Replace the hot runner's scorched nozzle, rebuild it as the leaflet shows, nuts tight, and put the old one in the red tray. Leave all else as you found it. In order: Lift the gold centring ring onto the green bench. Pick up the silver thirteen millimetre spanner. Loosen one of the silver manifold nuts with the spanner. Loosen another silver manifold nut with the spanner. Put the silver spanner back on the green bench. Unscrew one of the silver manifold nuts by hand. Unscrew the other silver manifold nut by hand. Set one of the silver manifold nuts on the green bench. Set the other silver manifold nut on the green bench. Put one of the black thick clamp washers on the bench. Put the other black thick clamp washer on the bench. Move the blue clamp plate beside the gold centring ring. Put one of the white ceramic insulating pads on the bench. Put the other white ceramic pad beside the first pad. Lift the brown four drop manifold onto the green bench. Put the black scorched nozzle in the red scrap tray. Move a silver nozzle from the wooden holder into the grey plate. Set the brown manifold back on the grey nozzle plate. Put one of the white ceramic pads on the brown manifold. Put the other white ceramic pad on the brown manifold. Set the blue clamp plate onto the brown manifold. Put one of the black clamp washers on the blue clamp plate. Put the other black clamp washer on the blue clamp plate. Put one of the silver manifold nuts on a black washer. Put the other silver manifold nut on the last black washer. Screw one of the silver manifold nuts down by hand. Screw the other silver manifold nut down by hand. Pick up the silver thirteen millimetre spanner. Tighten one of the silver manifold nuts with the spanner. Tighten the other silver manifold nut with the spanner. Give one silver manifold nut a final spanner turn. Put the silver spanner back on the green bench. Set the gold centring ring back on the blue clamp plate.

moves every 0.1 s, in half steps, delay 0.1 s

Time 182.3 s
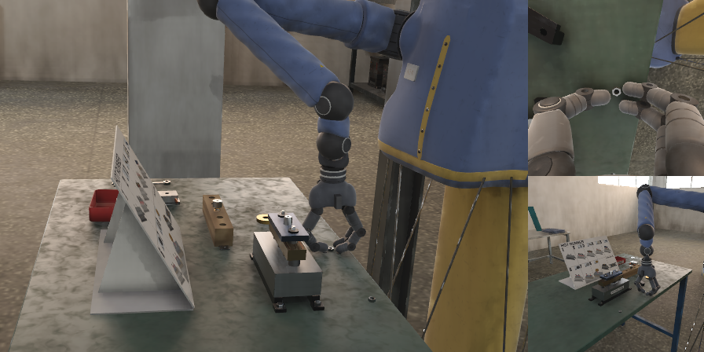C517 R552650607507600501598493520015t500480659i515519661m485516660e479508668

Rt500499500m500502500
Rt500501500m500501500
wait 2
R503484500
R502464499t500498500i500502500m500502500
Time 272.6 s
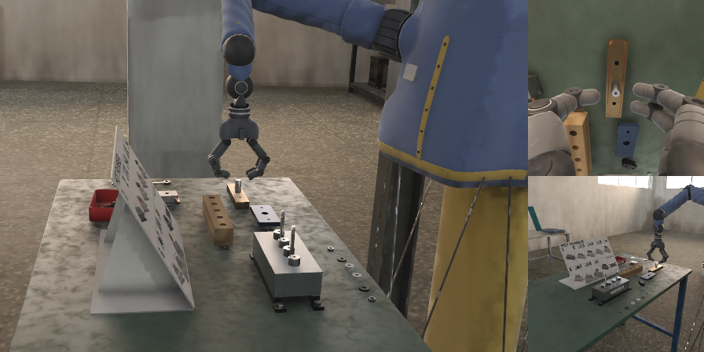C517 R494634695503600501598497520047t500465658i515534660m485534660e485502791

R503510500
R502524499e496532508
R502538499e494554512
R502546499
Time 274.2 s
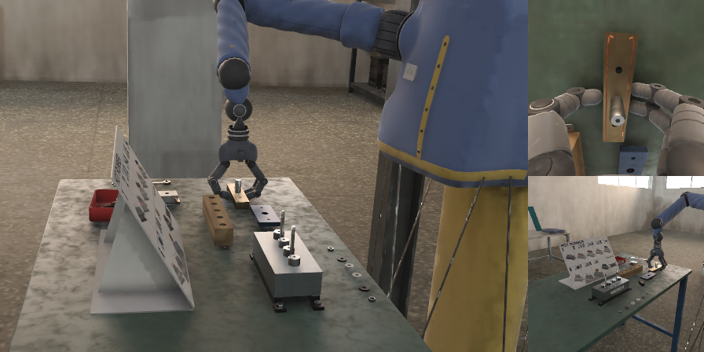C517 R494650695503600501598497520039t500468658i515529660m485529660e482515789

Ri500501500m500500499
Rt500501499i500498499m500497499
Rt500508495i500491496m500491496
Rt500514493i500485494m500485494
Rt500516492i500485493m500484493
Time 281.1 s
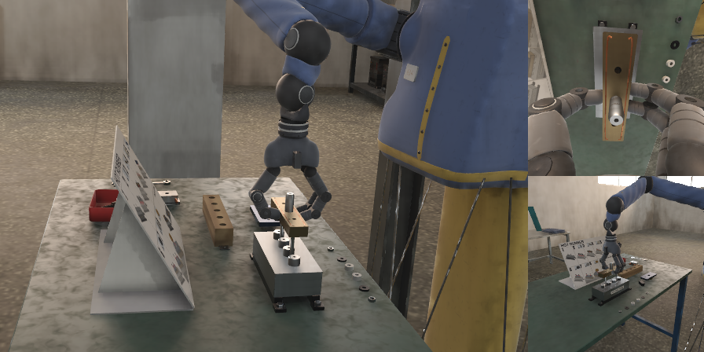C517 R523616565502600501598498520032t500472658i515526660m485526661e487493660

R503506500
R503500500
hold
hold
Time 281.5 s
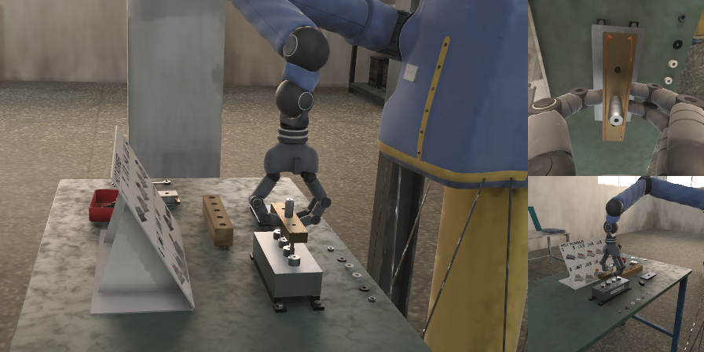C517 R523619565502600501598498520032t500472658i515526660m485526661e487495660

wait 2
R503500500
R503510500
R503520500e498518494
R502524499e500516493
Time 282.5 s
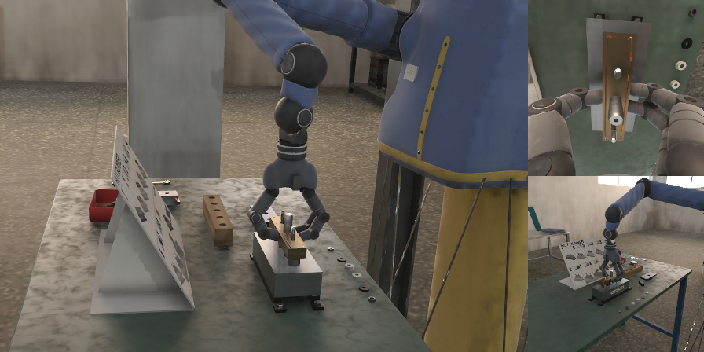C517 R523628565502600502598498520032t500472659i515526660m485526661e486500658

Re498506501
hold
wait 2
R503502500t500509496i500492497m500492497
Rt500499500i500499500m500499500
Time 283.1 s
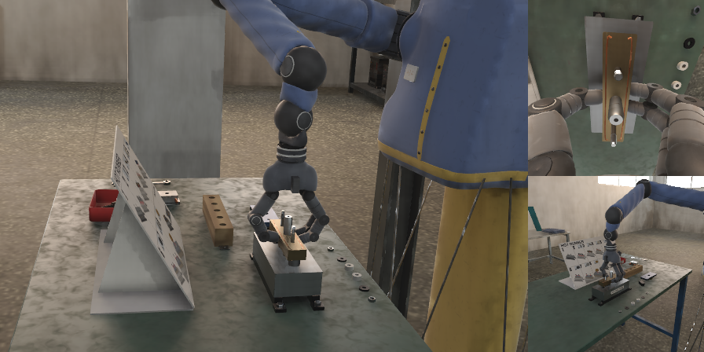C517 R523629565502600501598498520032t500472658i515526660m485526660e486501658

Rt500499500i500501500m500501500
Rt500498500i500503500m500503500
Rt500497500i500504500m500504500
R502500499t500493501i500508500m500508500
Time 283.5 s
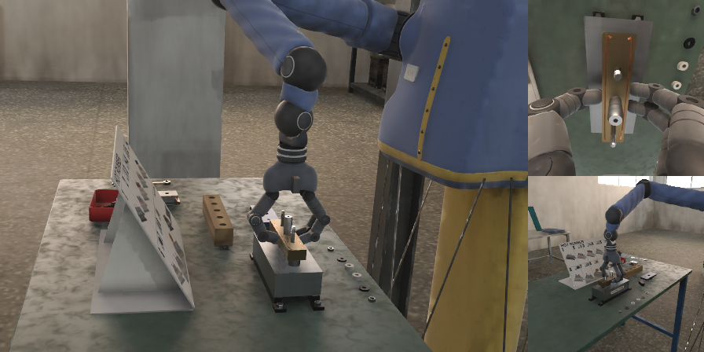C517 R523629565502600501598498520037t500469658i515528660m485528661e486501658

Rt500494502i500506501
Rt500497500m500504500
hold
hold
R503488500
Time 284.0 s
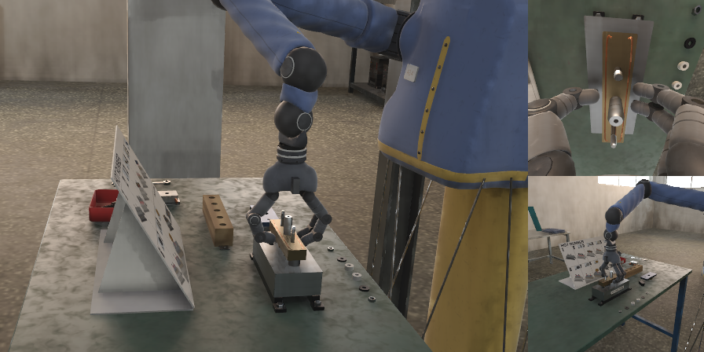C517 R523629565502600501598498520049t500463659i515535661m485535661e486501658

R503476500t500500501
R502466499
R502462499
R503458500e505472504
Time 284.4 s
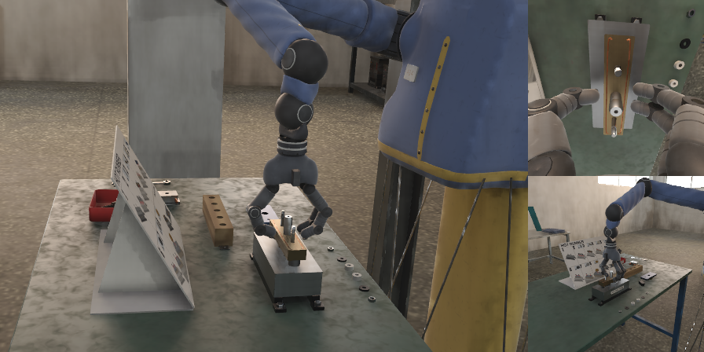C517 R523624565502600501598498520049t500463660i515535661m485535661e486499659

R506454501t500504499i500496499m500496499
R514438502t500512499i500489499m500488499
R531430504i500489499
R566454511t500506500i500494500m500494500
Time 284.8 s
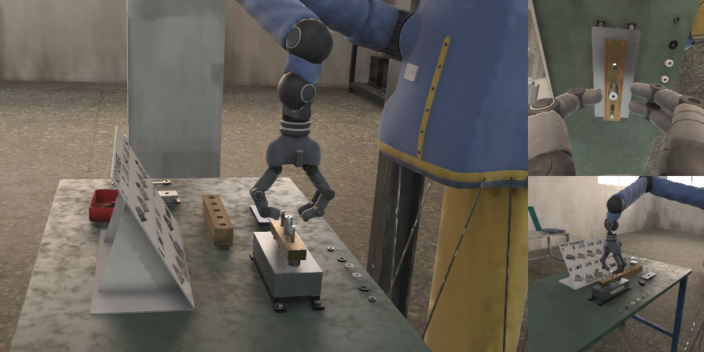C517 R524613565502600501598498520035t500471659i515528660m485528660e487492660

R596498515500500497500t500502500i500495500m500495500e510506480
R608540516t500501500e509532466
R599566515500500497500t500502500e509552458
R591584514500500497500t500500499m500499500e507564457
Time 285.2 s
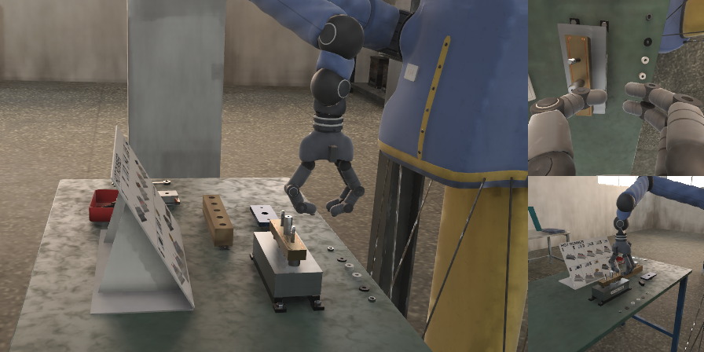C517 R543615568502600501598497520024t500475659i515522660m485522660e489491657

R581592514t500504497i500495498m500496498
R567596512t500501499i500499499m500499500
R556596511500500497500t500504499i500497499m500497499
R538580507t500500501i500502501m500502501
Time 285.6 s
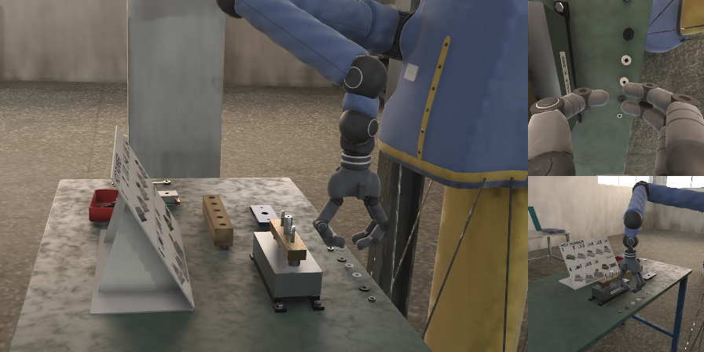C517 R558635571504600501598496520019t500477657i515519659m485519659e491505647

R517554502t500500501
R507526502m500502501
R504506502
hold
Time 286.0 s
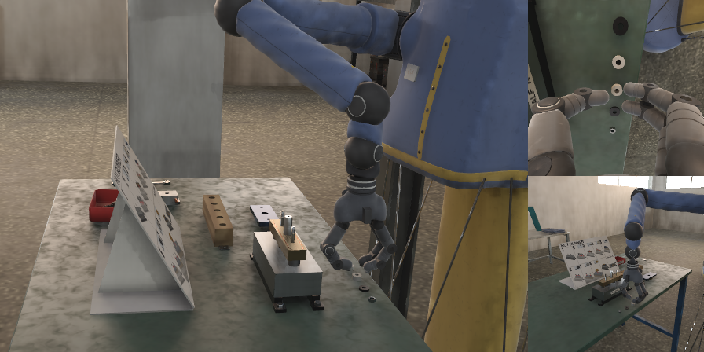C517 R562645571504600501598495520020t500478658i515521660m485521660e492515643

hold
R500512500e498502501
R500526500e500512497
R502530499e501522494
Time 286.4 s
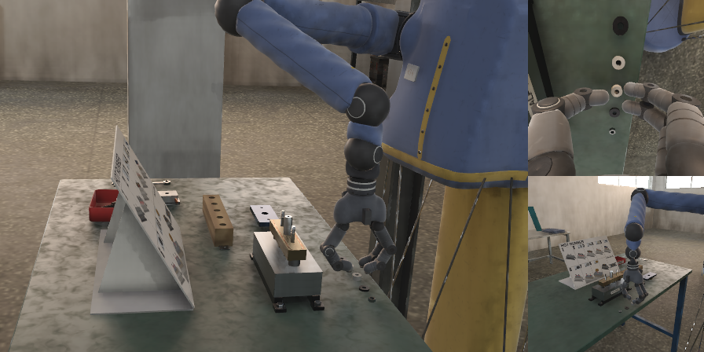C517 R562645571505600501598495520020t500478658i515521660m485521660e492515643

R503522500498500501500
R501510502
R501502502
Rt500499501
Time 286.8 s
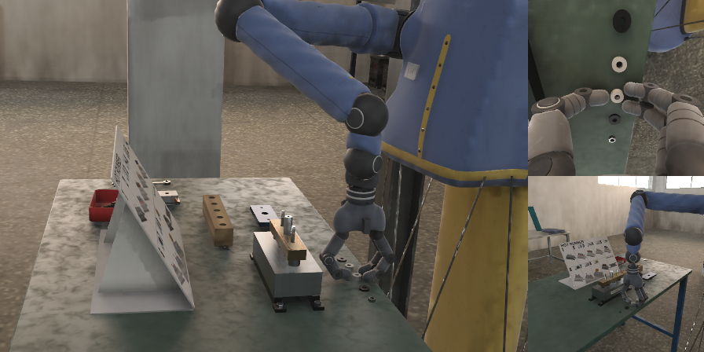C517 R562650571504600501598496520020t500478658i515521660m485521660e492518643

Rt500504501i500496500m500496500
Rt500505501i500495500m500495500
Ri500495500m500495500
Rt500503500i500495500m500495500
Rt500498500i500495500m500499500
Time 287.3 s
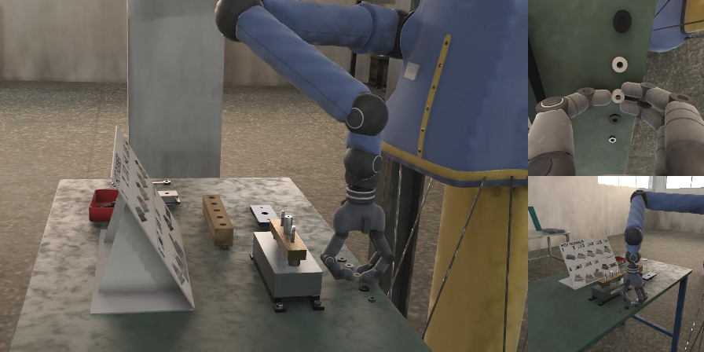C517 R562650571504600500598496520012t500482658i515516660m485517660e492518643

Rt500498500i500500499
Rt500501499i500500499m500499499
hold
hold
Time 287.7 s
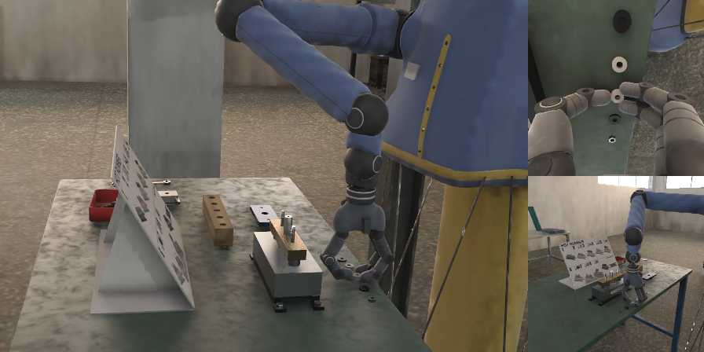C517 R562651571504600500598496520011t500482658i515515660m485515660e492518643

Ri500499500m500498500
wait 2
Rt500502500
Ri500498500
Rm500498499
hold
Rt500502499i500498499m500497499
hold
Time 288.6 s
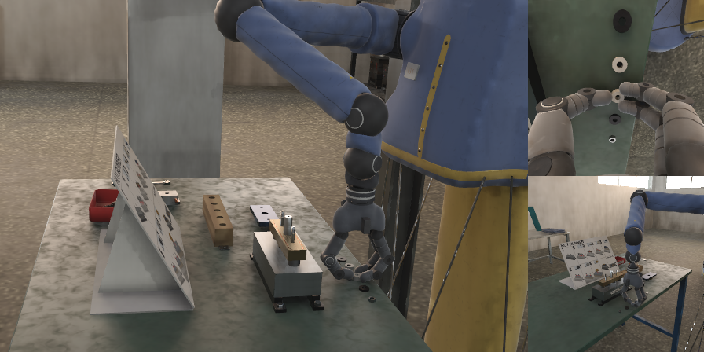C517 R562650571504600500598496520009t500483658i515514660m485514660e492518643

hold
R502494499i500498499
R502488499t500503499
R503482500
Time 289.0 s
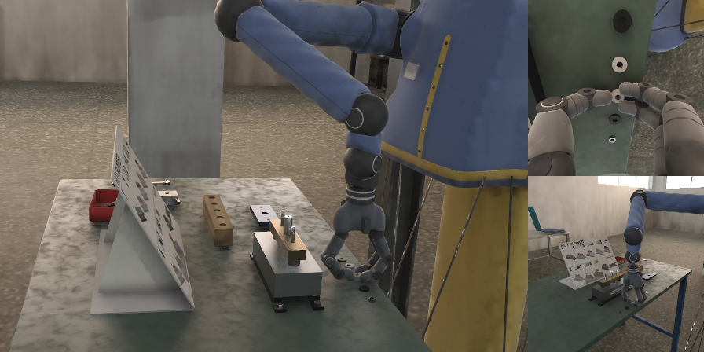C517 R562650571504600500598496520008t500483658i515514660m485514660e492518643

R501478502
R501480502i500497499
R503484500
hold
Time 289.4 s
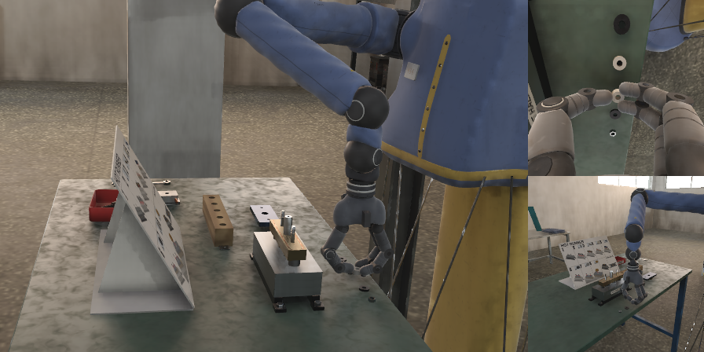C517 R561647571504600500598496520008t500483658i515514660m485514660e492516644

R503496500
Rt500502499i500498499
hold
R502496499
R499480498
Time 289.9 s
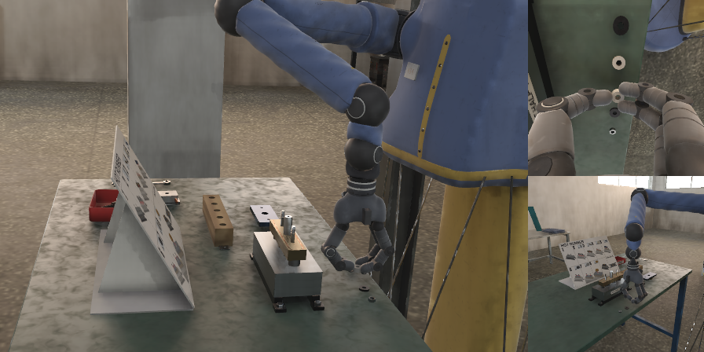C517 R562646571504600500598496520008t500483658i515513660m485514660e492515644

R495460496
R480434490
R463416481
R444410472e496436528
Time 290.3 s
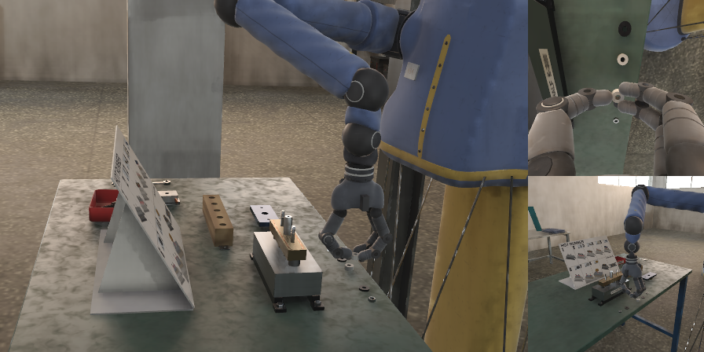C517 R558636570504600500598496520008t500483658i515513660m485514660e491510646

R435412467e499438526
R425418461t500503499e499444526
R421426459m500497499
R412436456m500498499
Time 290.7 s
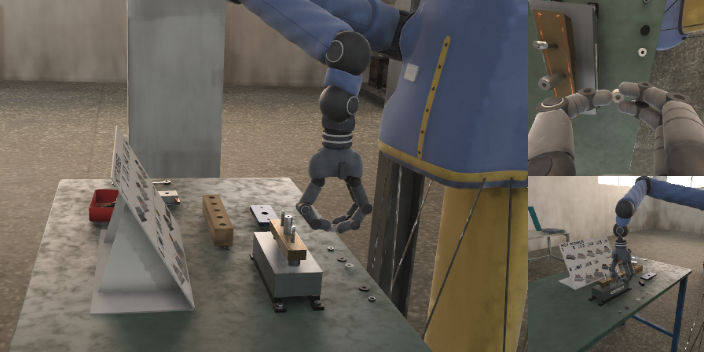C517 R544618563504600500598496520008t500483658i515513660m485514660e491497651

R413450458t500502499
R427478463
R447504473
R474518485
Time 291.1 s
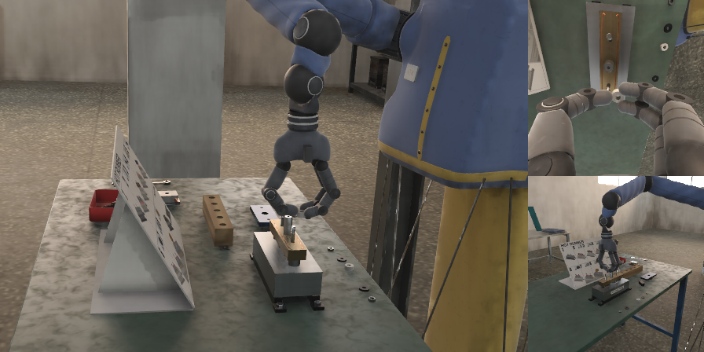C517 R527611555505600501598495520008t500483658i515513660m485514660e491491653

R492518493t500503499
hold
Rm500497499
hold
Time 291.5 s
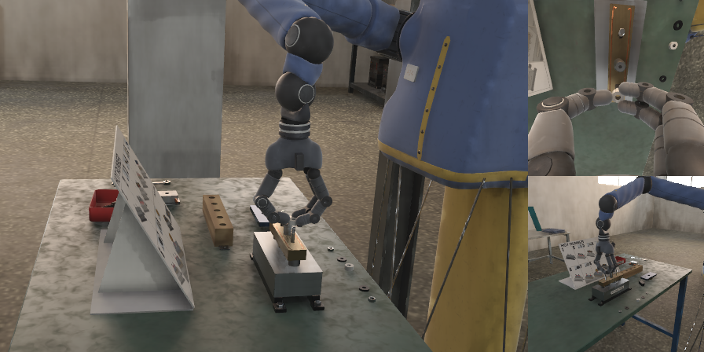C517 R524614554504600501598496520007t500484659i515513660m485514660e491494652

hold
R503502500
R503504500
R503506500e502502496
